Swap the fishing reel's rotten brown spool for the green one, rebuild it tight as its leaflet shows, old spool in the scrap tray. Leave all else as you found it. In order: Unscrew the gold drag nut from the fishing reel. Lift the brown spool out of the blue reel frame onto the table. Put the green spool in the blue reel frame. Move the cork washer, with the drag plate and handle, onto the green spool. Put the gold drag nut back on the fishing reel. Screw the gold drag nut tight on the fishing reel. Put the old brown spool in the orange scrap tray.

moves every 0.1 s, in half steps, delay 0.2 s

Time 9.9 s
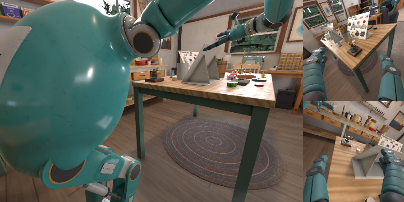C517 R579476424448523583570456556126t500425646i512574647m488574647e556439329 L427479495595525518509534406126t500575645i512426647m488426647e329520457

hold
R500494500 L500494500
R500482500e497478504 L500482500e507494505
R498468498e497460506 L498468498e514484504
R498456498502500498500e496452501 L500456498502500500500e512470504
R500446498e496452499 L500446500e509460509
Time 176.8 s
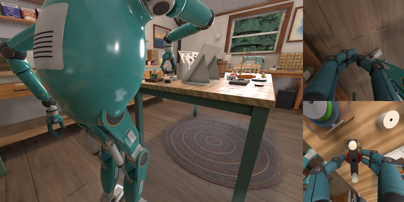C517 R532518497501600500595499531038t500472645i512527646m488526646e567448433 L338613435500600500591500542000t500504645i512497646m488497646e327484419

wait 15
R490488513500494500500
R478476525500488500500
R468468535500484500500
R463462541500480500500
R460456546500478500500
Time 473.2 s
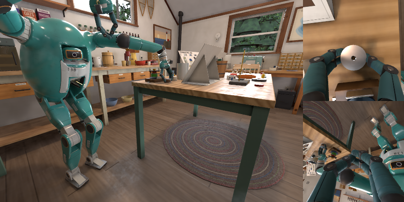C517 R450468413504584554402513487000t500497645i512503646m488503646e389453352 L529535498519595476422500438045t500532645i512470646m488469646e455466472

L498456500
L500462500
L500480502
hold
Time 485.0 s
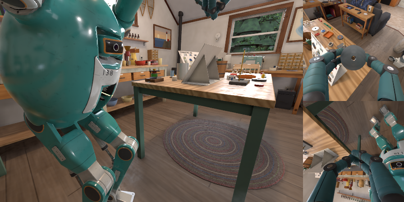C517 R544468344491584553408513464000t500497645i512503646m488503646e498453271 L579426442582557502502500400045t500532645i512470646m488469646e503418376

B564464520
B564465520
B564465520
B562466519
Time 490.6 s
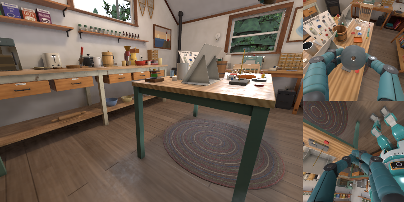C517 R724468365448584516491513401000t500497645i512503646m488503646e770453292 L652426440535557575591500458045t500532645i512471646m488469646e678418343

B547476516
Rt500504498 B551474517
Rt500504498i500496498 B554473518
Rt500505498m500496498 B556471518
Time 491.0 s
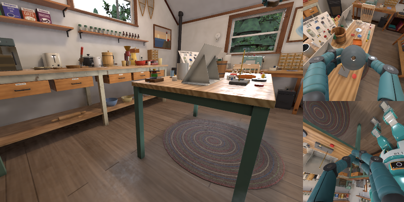C517 R740468377448584513495513401000t500497644i512503646m488503646e789453306 L665426449532557576592500462045t500532645i512471646m488469646e694418353

B558470519
B560470520
Rt500504498 B562469521
Rm500496499 B564468521
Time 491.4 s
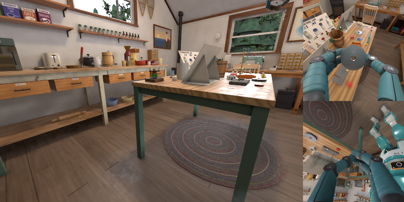C517 R760468395447584510501513401000t500497644i512503646m488503646e813453326 L681426462527557578594500467045t500532645i512471646m488469646e715418368

B565468522
B565468522
Rt500503499i500497499 B564467521
Rm500497499 B564468521
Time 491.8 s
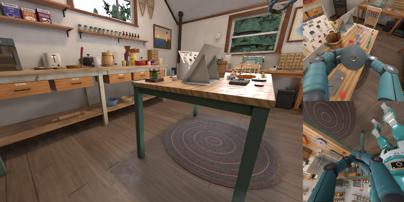C517 R781468416446584507508513401000t500497644i512503646m488503646e838453351 L697426478522557579596500473045t500532645i512471646m488469646e738418386

B563469521
Rt500502499i500498499m500498499 B562469521
B559470520
B557471519
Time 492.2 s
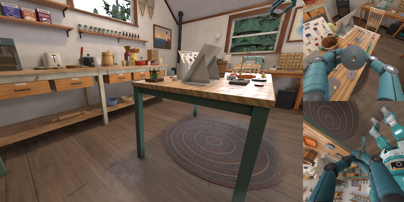C517 R800468438446584503514513402000t500497645i512503646m488503647e862453377 L713426495517557581598500480045t500532645i512471646m488469646e760418406

B555472518
Ri500497499 B553473517
B549475516
B545477515
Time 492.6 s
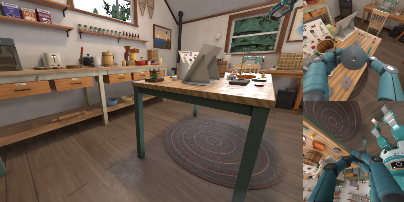C517 R816468460446584500520513403000t500497645i512504646m488503647e882453403 L726426511512557581599500486045t500532645i512471646m488469646e778418425

B541479514
B537481513
Ri500498499 B533483511
B528486509
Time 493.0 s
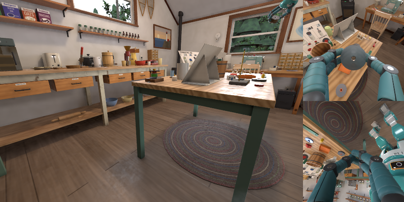C517 R829468478446584497525513404000t500496645i512503646m488503647e896453423 L736426525508557582600500490045t500532645i512471646m488469646e792418441

B523488508
B518490506
B513493505
B508496503
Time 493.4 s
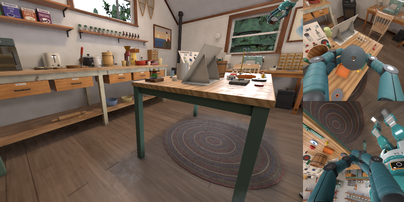C517 R836468489446584495528513405000t500496645i512503646m488503646e905453437 L742426533505557582600500493045t500532645i512471646m488469646e800418451

hold
hold
hold
hold
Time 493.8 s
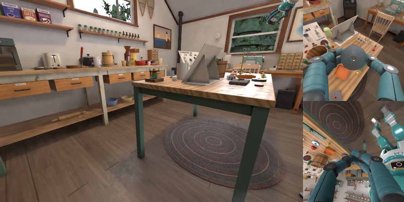C517 R838468493446584495528513405000t500496645i512503646m488503646e908453441 L743426536504557582600500494045t500532645i512471646m488469646e803418455

hold
hold
hold
hold
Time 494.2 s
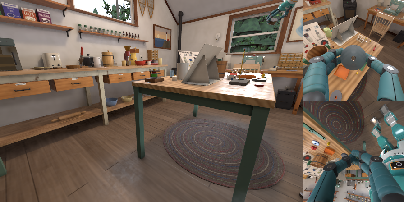C517 R838468493446584495528513405000t500496645i512503646m488503646e908453441 L743426536505557582600500494045t500532645i512471646m488469646e803418454

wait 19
Lt500488498i500508499m500512497
hold
hold
hold
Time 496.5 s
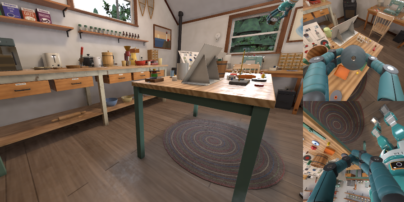C517 R838468493446584495528513405000t500496645i512503646m488503646e908453441 L743426536505557582600500494045t500532645i512471646m488469646e803418455

hold
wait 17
L496520501496498499500
L489544504490498500500
L485566508486498500500
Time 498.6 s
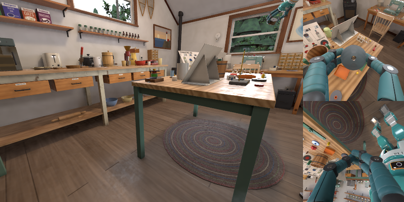C517 R838468493446584495528513405000t500496645i512503646m488503646e908453441 L743426536504557582600500495045t500532646i512471646m488470646e803418455

L480580509484496499500
L480590511482494499500e494528527
L478594511482494499500
L478594511482496499500
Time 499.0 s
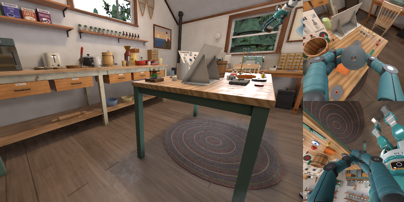C517 R838468493446584495528513405000t500496645i512503646m488503646e908453441 L739442537502566575600499497045t500532646i512471646m488470646e802423459

L478594511480496499500
L478594511480496501500
L478594511480494501500e485534530
L478594511480494499500
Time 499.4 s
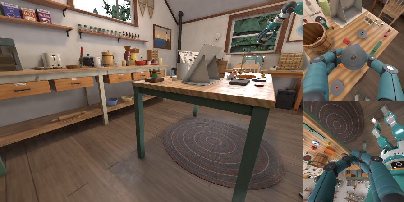C517 R838468493446584495528513405000t500496645i512503646m488503646e908453441 L734464539500576565600498501045t500532646i512471646m488470646e800431466

L478594511482496499500
L478596511482496499500
L478594511482494499500
L478594511480494501500
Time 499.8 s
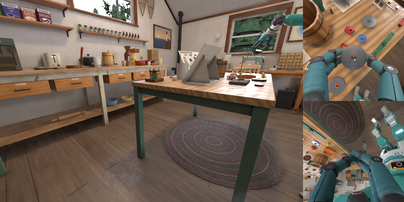C517 R838468493446584495528513405000t500496645i512503646m488503646e908453441 L729485541498585552600499505045t500532646i512471646m488470646e797439473

L478592511482496501500e474540526
L480588511484496499500
L484580510484496499500
L489566504486496500500
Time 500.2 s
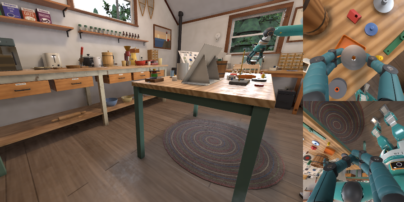C517 R838468493446584495528513405000t500496645i512503646m488503646e908453441 L724506542497592539600499509045t500532646i512471646m488470646e791450480

L496544501492498501500
L500522500
hold
L500500500500500500500
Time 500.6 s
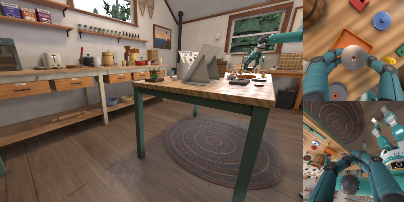C517 R838468493446584495528513405000t500496645i512503646m488503646e908453441 L722519543496595531599500512045t500532646i512471646m488470646e787457483

hold
hold
hold
hold
hold
hold
hold
hold
hold
hold
hold
hold
Lm500510498
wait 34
L498516514
L498532526
L496538524
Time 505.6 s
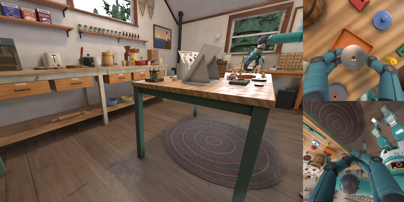C517 R838468493446584495528513405000t500496645i512503646m488503646e908453441 L722520543496595531599500512045t500532646i512471646m488470646e787458483

L497538516
L499534508
L500530502
L502526500e498508502
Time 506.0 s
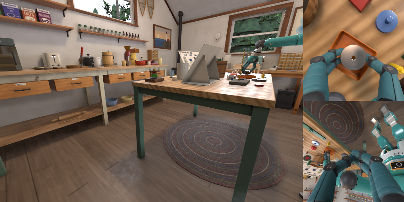C517 R838468493446584495528513405000t500496645i512503646m488503646e908453441 L721529548496595530599500512045t500532646i512471646m488470646e783464485

L502524500t500491498i500506499m500508499
L500514500t500497500i500502500m500503500
Lt500501500i500499500m500499500
Lt500502500i500498500m500498500
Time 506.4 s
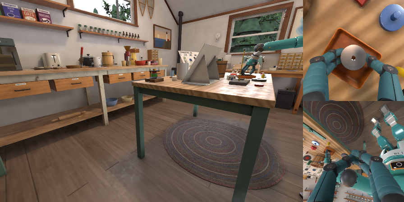C517 R838468493446584495528513405000t500496645i512503646m488503646e908453441 L721534548496595531599500512045t500532646i512471647m488469646e783466485

Lt500503500i500497500m500497500
Lt500504500i500496500m500496500
Lt500507500i500492500m500493500
Lt500505500
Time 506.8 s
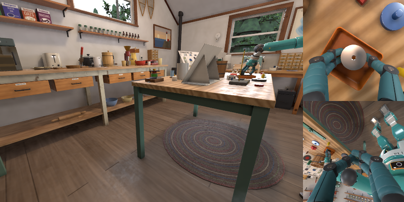C517 R838468493446584495528513405000t500496645i512503646m488503646e908453441 L721534548496595531599500512050t500535646i512468647m488467647e783466485

hold
hold
hold
hold
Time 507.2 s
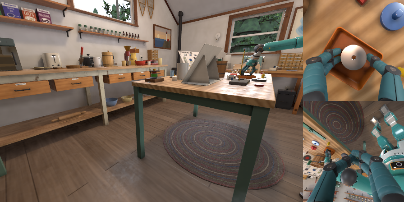C517 R838468493446584495528513405000t500496645i512503646m488503646e908453441 L721534548496595531599500512063t500540646i512461647m488461647e783466485

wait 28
Rt500502499m500498499 L500480500
Rt500500499i500500499m500500499 L500460500t500501500i500499500m500499500
Rt500490501i500509500m500509500 L500446500
Rt500495501i500505500m500505500 L498440498t500504500i500496500m500496500
Rt500487502i500512501m500512501 L500434486t500507500i500493500m500493500
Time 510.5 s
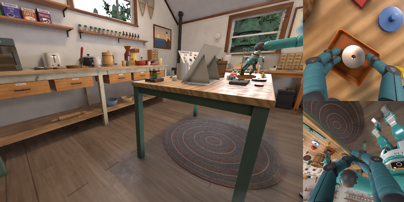C517 R838468493446584495528513405000t500496645i512504646m488503646e908453441 L721530548496595531599500512063t500541646i512461647m488461647e784464485

Rt500496500i500504500m500504500 L502426472t500504500i500496500m500496500e516452490
Rt500489500i500511500m500511500 L505426454t500509500i500491500m500491500
Rt500497500i500503500m500503500 L505432440t500504500i500496500m500496500
Rt500490500i500510500m500510500 L506440436t500510500i500489500m500489500
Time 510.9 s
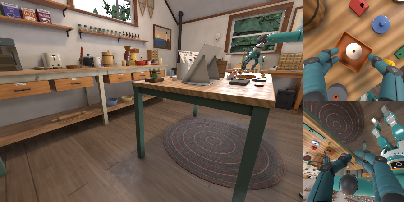C517 R838468493446584495528513405009t500486646i512513647m488512647e908453441 L721515545496595531599500512073t500546646i512456647m488456647e786455484

Rt500497500i500503500m500504500 L507446442t500503500i500496500m500496500
Rt500489500i500511500m500511500 L505458456498500498500t500508500i500492500m500492500
Rt500484500i500517500m500517500 L503470470m500495500
Rt500476500i500524500m500524500 L501484484
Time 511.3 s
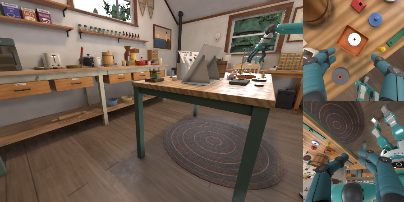C517 R838468493446584495528513405024t500478646i512520646m488520646e908453441 L723501532496595531599501512089t500554646i512447647m488447647e792447479

Rt500473500i500528500m500527500
Rt500472500i500529500m500529500 L500500500
Rt500472500i500528500m500528500
Rt500477499i500520500m500520500
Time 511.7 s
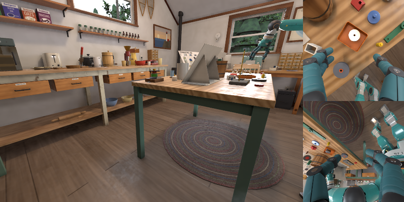C517 R838468493446584495528513405068t500457646i512542647m488542647e908453441 L723497528497595531599500512098t500558646i512443647m488443647e793445478

Rt500485499i500515499m500515499
Ri500507499
hold
hold
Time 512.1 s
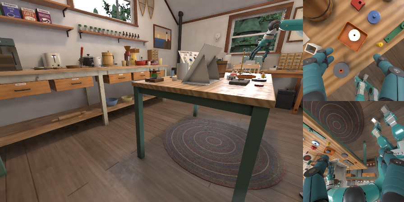C517 R838468493446584495528513405126t500427646i512571647m488570647e908453441 L723497528497595531599500512099t500559646i512443647m488443647e793445478

hold
hold
hold
hold
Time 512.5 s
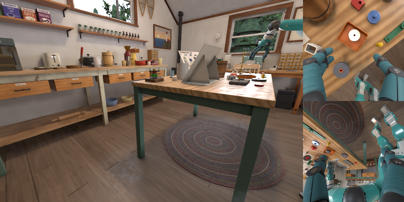C517 R838468493446584495528513405126t500424646i512574646m488574646e908453441 L723497528497595531599500512099t500559646i512443647m488443647e793445478

hold
hold
hold
hold
